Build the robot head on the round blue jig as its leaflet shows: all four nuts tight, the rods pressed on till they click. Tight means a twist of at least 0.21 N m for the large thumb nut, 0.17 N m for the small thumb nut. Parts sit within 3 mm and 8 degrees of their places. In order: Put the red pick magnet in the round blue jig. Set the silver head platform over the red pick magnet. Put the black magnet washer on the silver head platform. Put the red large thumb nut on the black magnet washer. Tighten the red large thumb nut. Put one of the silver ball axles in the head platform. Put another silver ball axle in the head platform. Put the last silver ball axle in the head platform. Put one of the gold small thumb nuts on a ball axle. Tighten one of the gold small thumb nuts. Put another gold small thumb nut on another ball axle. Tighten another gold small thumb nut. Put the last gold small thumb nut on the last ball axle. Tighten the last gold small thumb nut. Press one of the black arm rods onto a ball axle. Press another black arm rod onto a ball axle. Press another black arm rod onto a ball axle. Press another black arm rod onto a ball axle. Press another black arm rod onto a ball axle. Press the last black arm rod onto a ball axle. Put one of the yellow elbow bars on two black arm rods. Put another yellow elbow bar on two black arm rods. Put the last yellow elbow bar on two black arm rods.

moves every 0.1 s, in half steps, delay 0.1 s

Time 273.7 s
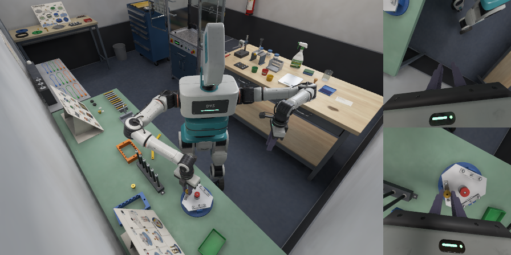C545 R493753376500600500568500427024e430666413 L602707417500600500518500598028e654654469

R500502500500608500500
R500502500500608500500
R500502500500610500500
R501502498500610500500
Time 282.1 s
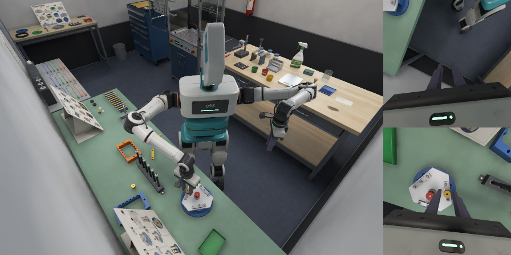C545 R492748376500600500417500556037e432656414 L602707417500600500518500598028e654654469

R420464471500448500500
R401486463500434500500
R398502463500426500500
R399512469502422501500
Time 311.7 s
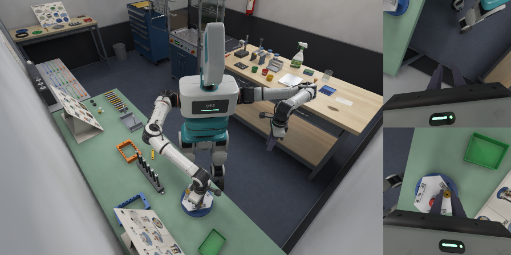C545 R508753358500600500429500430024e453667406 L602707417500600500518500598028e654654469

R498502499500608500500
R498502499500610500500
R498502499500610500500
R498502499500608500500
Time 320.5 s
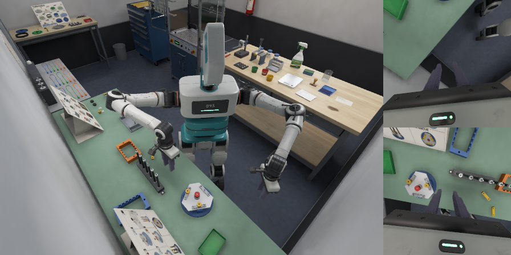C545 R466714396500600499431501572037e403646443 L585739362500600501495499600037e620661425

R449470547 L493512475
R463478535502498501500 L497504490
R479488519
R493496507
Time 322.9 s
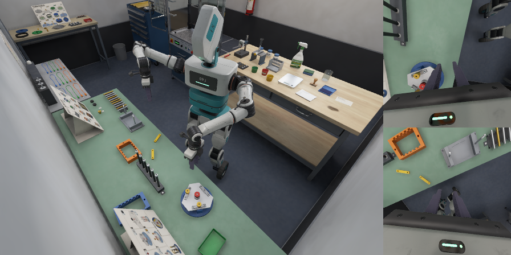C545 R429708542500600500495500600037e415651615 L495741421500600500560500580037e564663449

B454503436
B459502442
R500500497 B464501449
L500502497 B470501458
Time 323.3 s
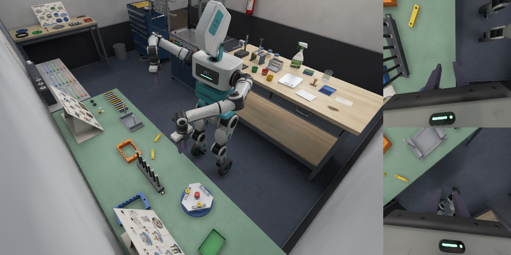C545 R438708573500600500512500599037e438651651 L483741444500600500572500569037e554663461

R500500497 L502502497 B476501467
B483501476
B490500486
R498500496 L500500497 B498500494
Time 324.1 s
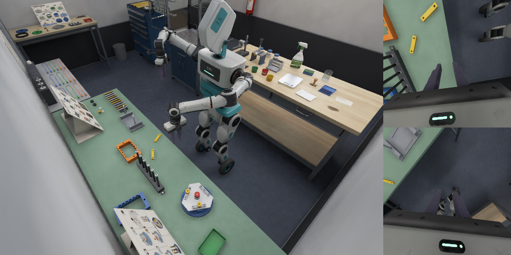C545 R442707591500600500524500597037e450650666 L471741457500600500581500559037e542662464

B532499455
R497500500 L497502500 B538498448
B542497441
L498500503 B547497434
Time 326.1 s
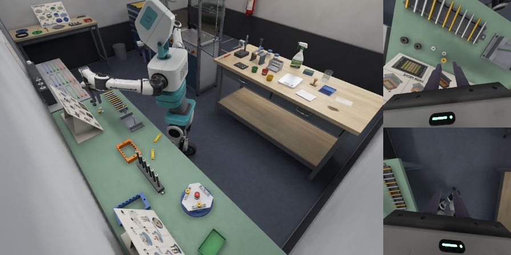C545 R403708666500600500592500539037e467650704 L313741563500600500596500471037e363663508

R500500497500498500500 L501500496
hold
hold
L499500502
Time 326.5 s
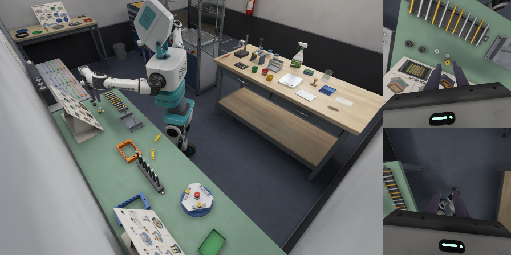C545 R403708666500600500592500539037e467650704 L313741563500600500596500470037e362663507

hold
hold
L500504500500498500500
L497524493500492500500
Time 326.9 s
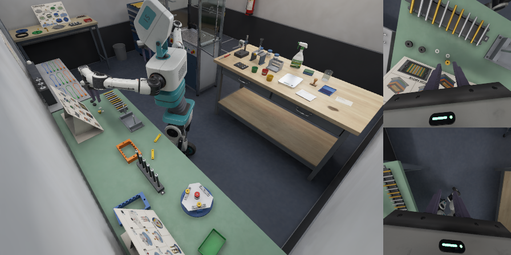C545 R403708666500600500592500539037e467650704 L312741563500600500596500471037e362663508

L494546488500486500500
L493560485500480500500
L493562485499476502500
L494550488499480502500
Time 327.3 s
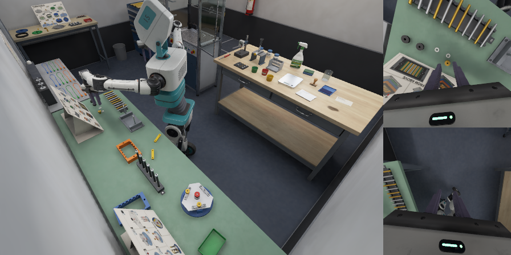C545 R403708666500600500592500539037e467650704 L311752560500600500598500482037e361668507

L496534492500488500500
L498518496
hold
L500500500
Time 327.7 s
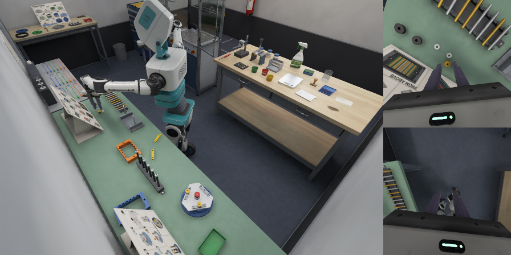C545 R403708666500600500592500539037e467650704 L311758559500600500600500490037e361671507

hold
hold
L501518498
L502536497
L502538497
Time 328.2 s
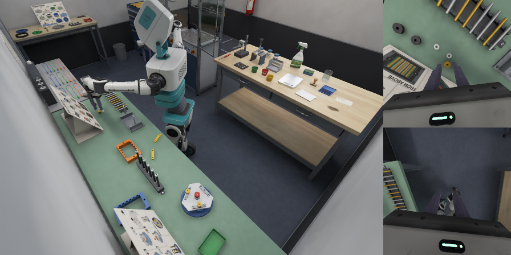C545 R403708666500600500592500539037e467650704 L311762559500600500600500490037e361672507

L501528498
L500516500
hold
hold
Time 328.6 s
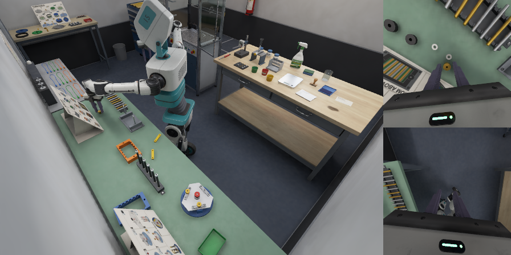C545 R403708666500600500592500539037e467650704 L311766558500600500600500490037e361675508

L500500500500500500463
hold
hold
hold
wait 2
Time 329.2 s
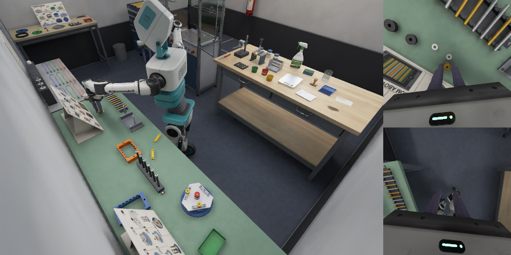C545 R403708666500600500592500539037e467650704 L311766558500600500600500490024e361675508

L500496500
L500480500
L500460500
L500442500
L500434500
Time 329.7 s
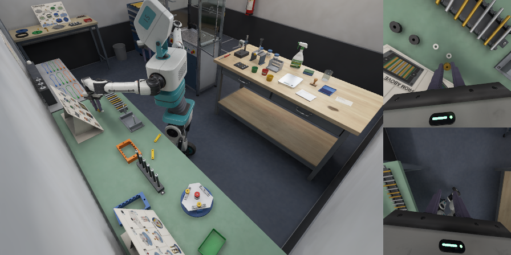C545 R403708666500600500592500539037e467650704 L311756558500600500600500490024e361671506

L500440500
L500456500
L500476500
hold
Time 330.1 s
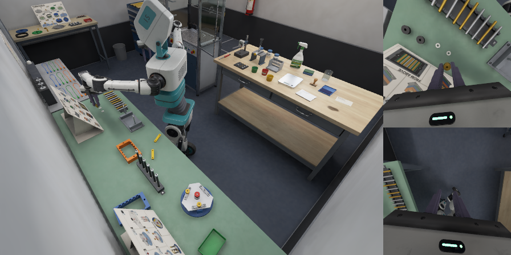C545 R403708666500600500592500539037e467650704 L311748558500600500600500490024e362666505

hold
hold
L509496477500494500500
L520490452500488500500
L529484430500482500500
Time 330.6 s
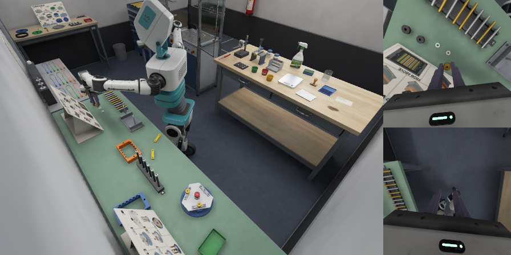C545 R403708666500600500592500539037e467650704 L312748555500600500600500493024e363664500

L535484414500476500500
L539482405501468498500e539480405
L542482397500464497500e547480408
L544480396500462497500
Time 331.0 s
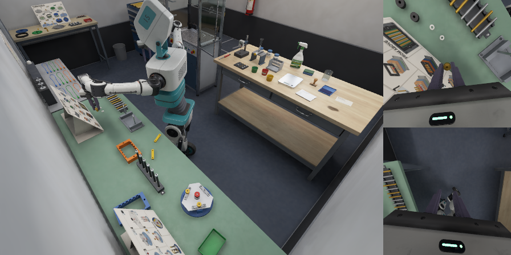C545 R403708666500600500592500539037e467651704 L320744536499600501599501514024e372660479

L542482397500462497500
L541482396498462499500
L541482399498466499500
L537484408498472499500
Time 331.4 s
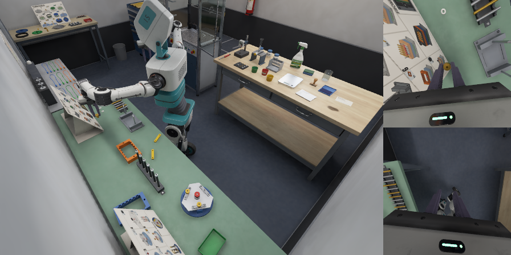C545 R403708666500600500592500539037e467651704 L331740511499600501590501543024e386662460

L530486421498476499500
L525488439498482499500
L518492454498490499500
L509494474
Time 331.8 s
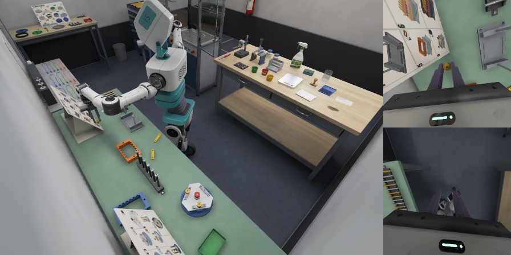C545 R403708666500600500592500539037e467651704 L336737498499600500584501555024e396666451

hold
L500500500
L500500500500498500500
L500500500
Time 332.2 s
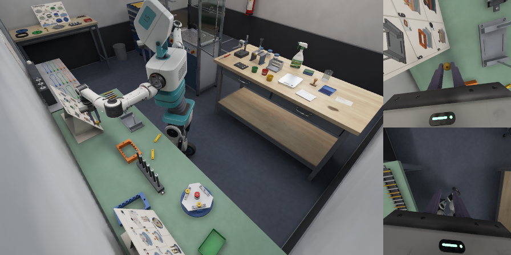C545 R403708666500600500592500539037e467651704 L337737496500600500583500555024e397667451

hold
B499500501
B495500506
B486500515
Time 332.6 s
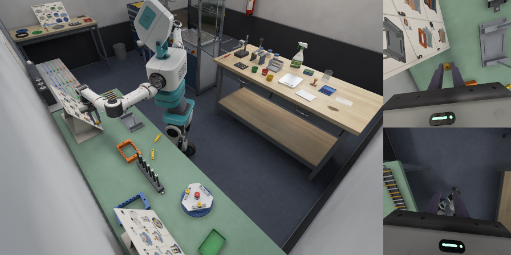C545 R403708665500600500592500540037e467651704 L338737495500600500582500557024e398667450

B476499525
L505498496 B467499536
R501498498 B458499545
B450498553
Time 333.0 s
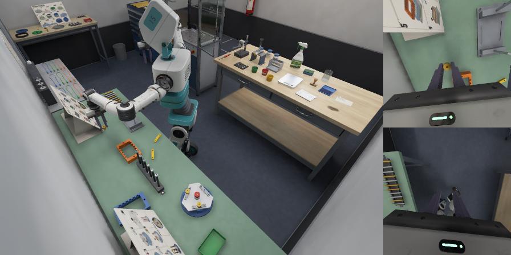C545 R406708655500600500587500549037e466650700 L360737479500600500576500565024e424667440

B444497560
L503498500 B440496566
L503498500 B436496570
R500500500 B433495572
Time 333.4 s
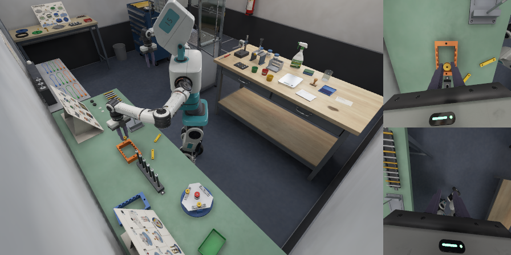C545 R417708636500600500576500565037e466650692 L406737454500600500562500579024e477667429

R501500498 B432495573
B434495573
B436496571
B439496567
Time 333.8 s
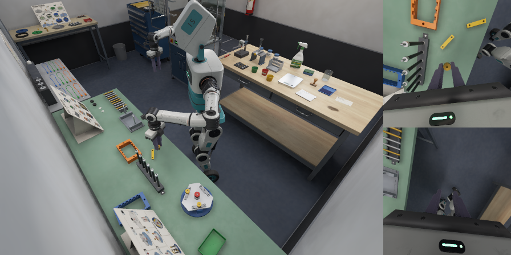C545 R432708618500600500560500580037e468650683 L462737438499600500543500590024e537667429

B444497561
B450497554
L497500500 B457498546
R498502503 B466499538
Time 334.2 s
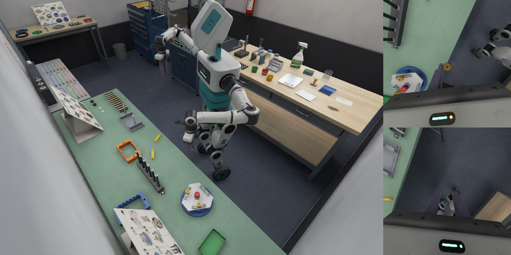C545 R447708607500600500545500589037e471650677 L506737435499600500527500596024e581667439

L497500500 B475499528
L496502499 B485500517
L494500501 B494500507
B505500505
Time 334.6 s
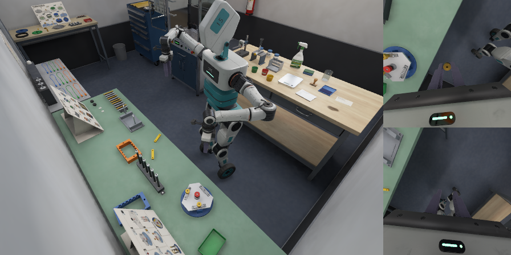C545 R452708604500600500540500592037e472650676 L521737436499600500521501598024e596667444

B517500511
B528501519
B538501526
B547502533
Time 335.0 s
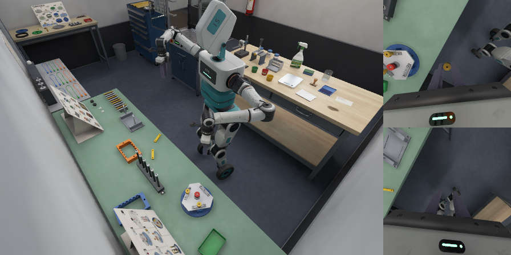C545 R441708593500600499535501594037e457651666 L519737428500600500516501599024e593667440

B555502538
L500502497 B561502542
B564502544
B565503545
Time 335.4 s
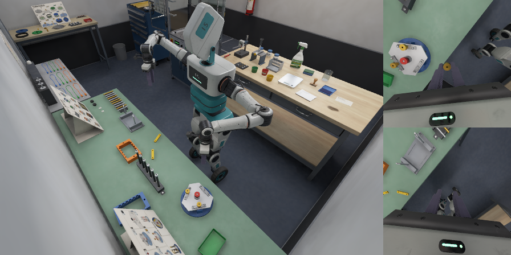C545 R418708564500600500523500597037e425650638 L515737410500600500504500600024e587667432

L502500501 B564503545
B561503543
B557502539
B550502534
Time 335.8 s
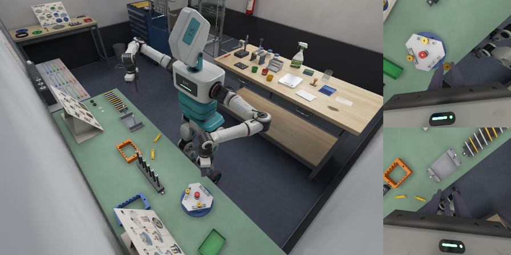C545 R397708531500600500510500599037e395650605 L514737391500600500491500600024e583667422

B541501529
B531501522
L502498501 B521500514
R502498504 L499498502 B509500507
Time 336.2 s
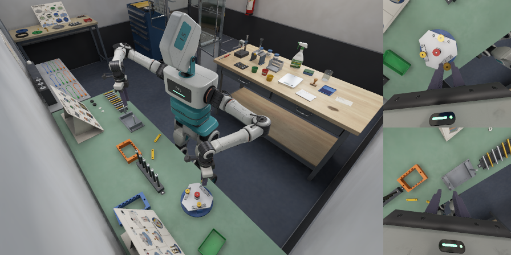C545 R388708512500600500503500600037e381650586 L515737381500600500484500599024e581667416

hold
R502498504
hold
hold
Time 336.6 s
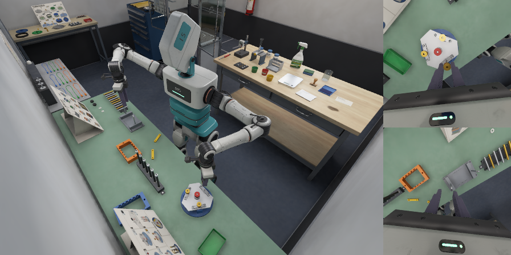C545 R389708512500600500503500600037e380651586 L515737381500600500483500599024e581667417

hold
hold
L504516498
L507532497
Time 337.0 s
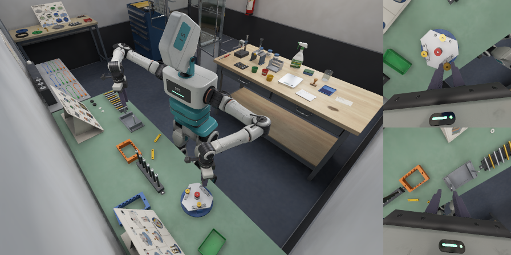C545 R388708512500600500503500600037e380651586 L515738381500600500483500599024e581667416

L510534497
L507524497500502500500
L503512500
L500504500
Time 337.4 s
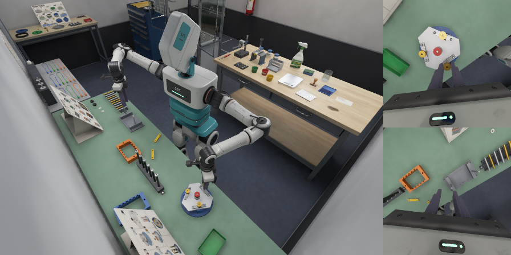C545 R388708512500600500503500600037e380651586 L516744380500600500484500599024e582669416

hold
hold
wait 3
L502512501
L503524502
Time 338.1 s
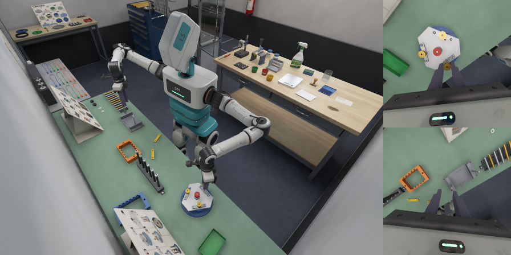C545 R388708512500600500503500600037e380651586 L517746381500600500484500599024e582669416

L502524501
L500516500
L500510500
L500508500
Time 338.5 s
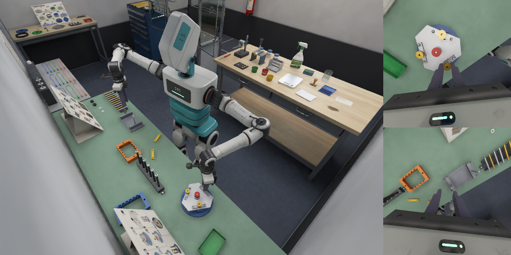C545 R388708512500600500503500600037e380651586 L517749381500600500484500599024e582670416

L500506500
L500502500
hold
hold
L500506500
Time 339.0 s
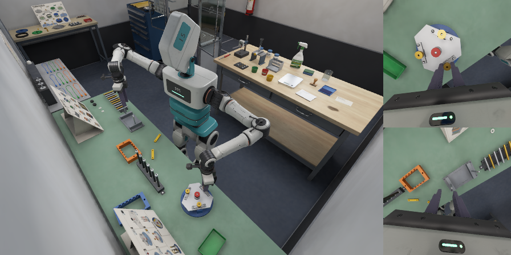C545 R388708512500600500503500600037e380651586 L517750381500600500484500599024e582670416

L500512500
L500512500
L500508500500508500500
L500504500500546500500
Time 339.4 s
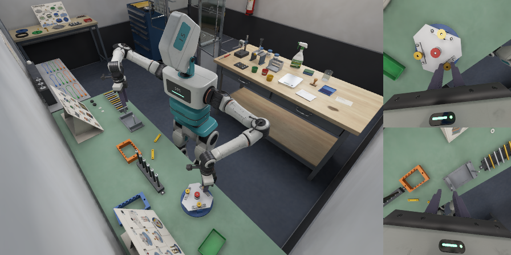C545 R388708512500600500503500600037e380651586 L517752381500600500487500599024e581670416

L500502500500586500500
L501502498500604500500
L501502498500608500500
L501502498500610500500
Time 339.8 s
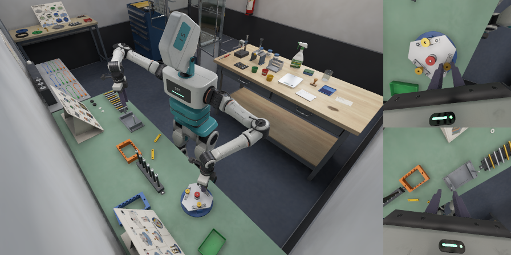C545 R388708512500600500503500600037e380651586 L517752381500600500564500577024e582671416

L501502498500610500500
L501502498498610499500
L501502498498610499500
L501502498500608500500e500498500
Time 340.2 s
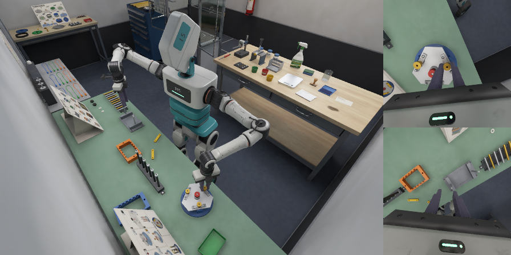C545 R388708512500600500503500600037e380651586 L517752381500600500599500515024e582672416

L501502498500608500500
L500502500498610499500
L500502500498610499500
L500500500500610500500e496496499
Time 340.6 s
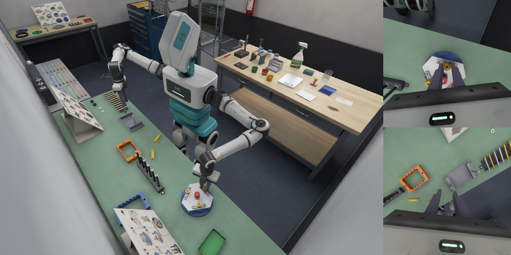C545 R388708512500600500503500600037e380650586 L517752381500600500578500437024e582672416

L500500500500610500500
L500500500498610499500
L500500500498610499500
L500500500498610499500
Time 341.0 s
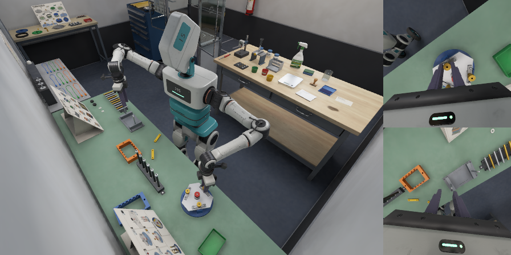C545 R388708512500600500503500600037e380651586 L517752381500600500496500400024e582672416

L500500500498608499500e500498500
L500500500498608499500
L500500500498610499500
L500500500498610499500
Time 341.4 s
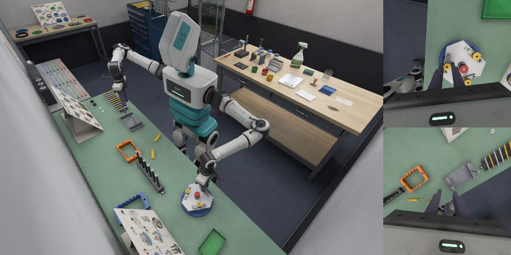C545 R388708512500600500503500600037e380650586 L517752381500600500431500428024e582672416

L500500500500610500500e502498501
L500500500500610500500
L500500500500608500500
L500500500500608500500
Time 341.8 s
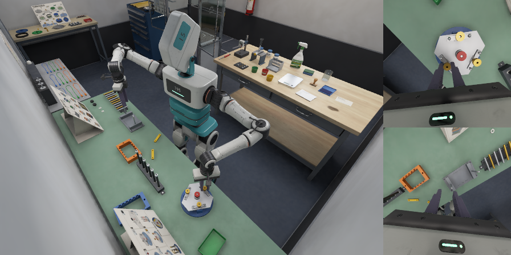C545 R388708512500600500503500600037e380650586 L517752381500600500400500502024e582672416

L500500500498610499500e497494500
L502500501498610499500
L502500501498602499500
L502500501500564497500
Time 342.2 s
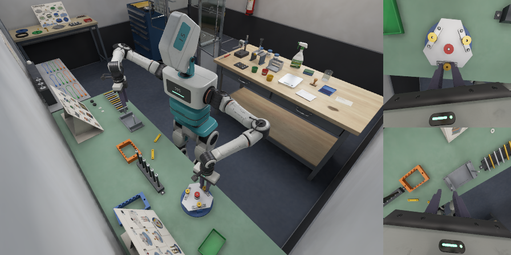C545 R388708512500600500503500600037e380651586 L517752381499600500432500573024e582672416

hold
hold
L502500501500500500500
hold
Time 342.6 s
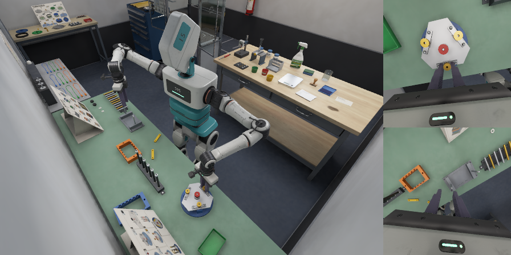C545 R388708512500600500503500600037e380651586 L517752381499600500440500580024e582672416

hold
L500500500501500498515
L500500500501490498510
L500500500500452500500
L500500500500414500500
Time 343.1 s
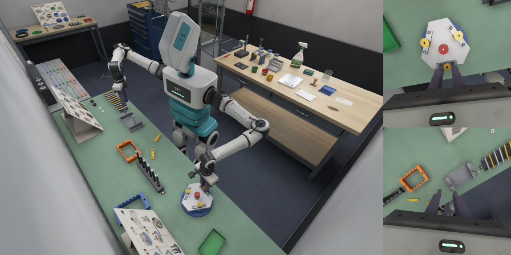C545 R388708512500600500503500600037e380651586 L517752381500600500434500575024e582672416

L500500500500396500500
L500500500500392500500e502496501
L500500500500392500500
L500500500500392500500
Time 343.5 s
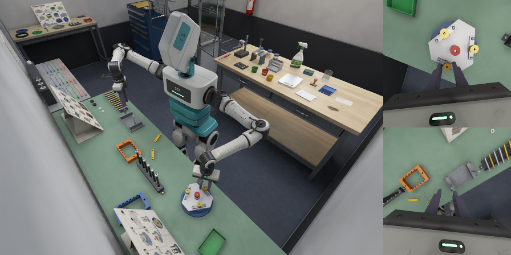C545 R388708512500600500503500600037e380650586 L517752381500600500400500497034e582672416

L500500500500392500500
L501500498499392502500
L500500500499390502500e499494502
L500500500502390501500
